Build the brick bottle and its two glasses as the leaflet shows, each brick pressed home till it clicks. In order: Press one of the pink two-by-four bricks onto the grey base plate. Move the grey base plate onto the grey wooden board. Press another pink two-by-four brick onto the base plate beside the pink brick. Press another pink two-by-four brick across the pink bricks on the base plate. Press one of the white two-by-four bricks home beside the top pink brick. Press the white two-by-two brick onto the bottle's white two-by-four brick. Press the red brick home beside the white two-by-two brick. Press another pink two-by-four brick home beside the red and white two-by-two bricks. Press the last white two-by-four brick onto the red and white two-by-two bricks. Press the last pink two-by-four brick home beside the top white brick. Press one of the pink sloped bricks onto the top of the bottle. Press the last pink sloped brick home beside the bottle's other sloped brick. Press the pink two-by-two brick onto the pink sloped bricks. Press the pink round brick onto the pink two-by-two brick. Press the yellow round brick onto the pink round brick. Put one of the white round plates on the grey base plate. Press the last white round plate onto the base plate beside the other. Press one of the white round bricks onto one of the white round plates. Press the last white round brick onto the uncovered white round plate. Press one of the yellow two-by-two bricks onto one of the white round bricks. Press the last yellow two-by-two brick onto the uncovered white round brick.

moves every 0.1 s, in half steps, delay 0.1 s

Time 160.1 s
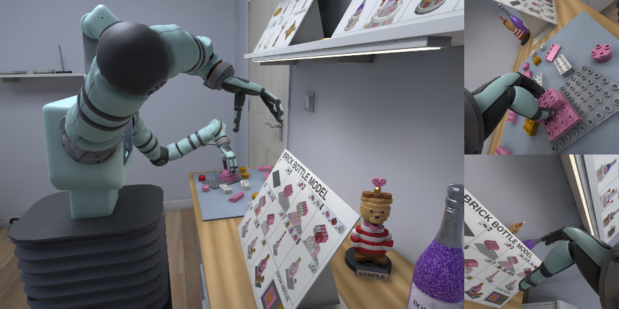C517 R511532414521595476597476492081t513490603i518589604m503589605e464499353 L493612559503600500439502579026t512481605i518443606m503442606e414596568

L500486500499500504500t500506500i500492500m500493500
L503486501499500504500t500506500i500492500m500492500
Lt500505499
Lm500497499
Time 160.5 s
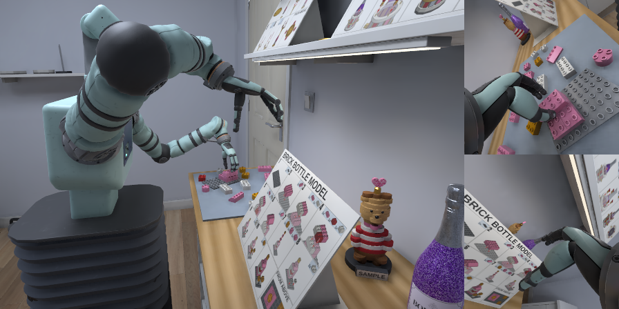C517 R510532414521595476597476492081t513490603i518589604m503589605e464499353 L494609559499600500439500579039t512487605i518435606m503435606e416593570

hold
hold
Lt500496500i500503499m500503500
Lt501494500i500506499m500505500
hold
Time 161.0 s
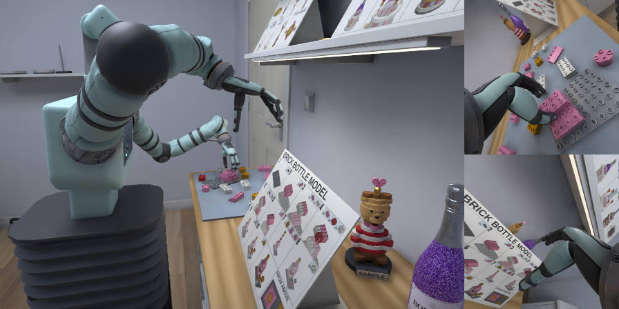C517 R510532414521595476597476492081t513490603i518589604m503589605e464499353 L494609559499600500439500579039t512487604i518435605m503435605e416593570

L497496499t500496500i500504500m500505500
Lt500496500i500504500m500505500
Lm500505500
Lt500496500i500504500m500505500
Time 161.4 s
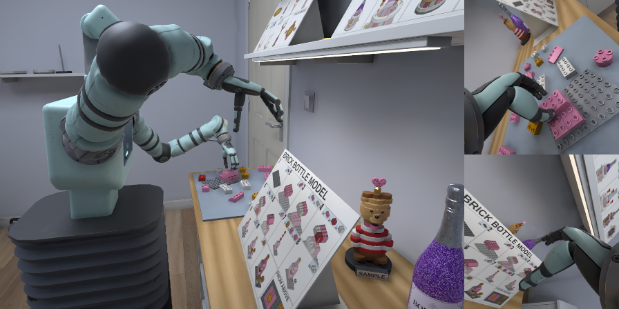C517 R510532414521595476597476492081t513490603i518589604m503589605e464499353 L493609559499600500439500579028t513481604i518441605m503441605e416593570

Lt500496500i500504500m500505500
Lt500496500m500505500
Lt500496500i500504500m500505500
Lt500496500m500505500
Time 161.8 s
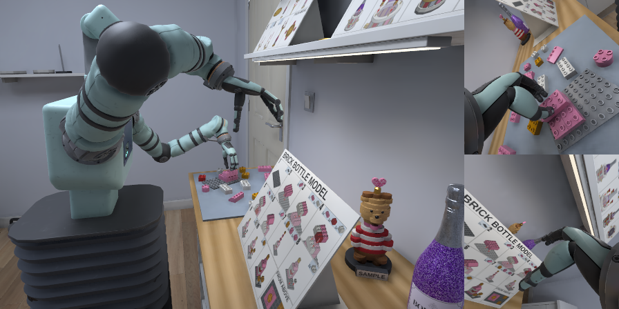C517 R510532414521595476597476492081t513490603i518589604m503589605e464499353 L493609559499600500439500579018t513477604i518445605m503447605e416593570

Lt500496500i500504500m500505500
Lt500496500i500504500m500505500
Lt500496500i500504500m500505500
Lt500496500i500504500m500505500
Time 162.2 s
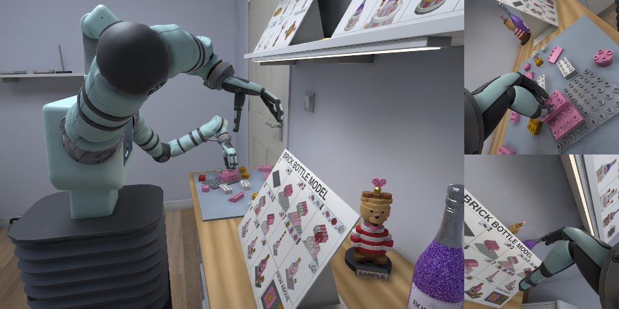C517 R510532414521595476597476492081t513490603i518589604m503589605e464499353 L493609559499600500439500579009t513473604i518450605m503453605e416593570

Lt500496500i500504500m500504500
Lt500495500i500504500m500503500
Lt499495500i500504500
Lt499495500i500505500
